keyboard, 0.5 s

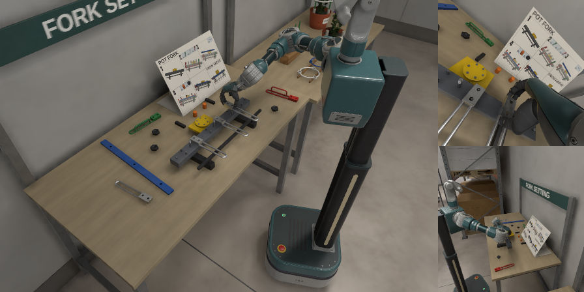R 51 958 1263, 0 100 0, -78 0 62, 43, tips 16 17 124, 24 75 125, 7 75 125, -10 43 56, -22 41 51. Base. Camera 1074, 0 70 71, 100 0 0

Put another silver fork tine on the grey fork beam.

> f11 s1 q1 x15
